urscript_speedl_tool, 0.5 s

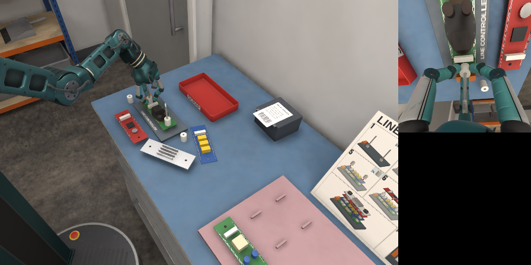R -196 735 849, 0 100 0, -100 0 4, 20, tips 0 -17 153, 16 9 153, -16 9 153. Base. Camera 790, -1 74 67, 100 1 0

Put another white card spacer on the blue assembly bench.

speedl(in_tool([0.002, 0.001, -0.006, 0.00, 0.00, 0.00]), a=5)
rq_move(253)
set_thumb([0.000, 0.019, -0.012])
set_index([-0.019, -0.012, -0.015])
set_middle([0.021, -0.011, -0.015])
set_base([0.000, 0.000, 0.000])
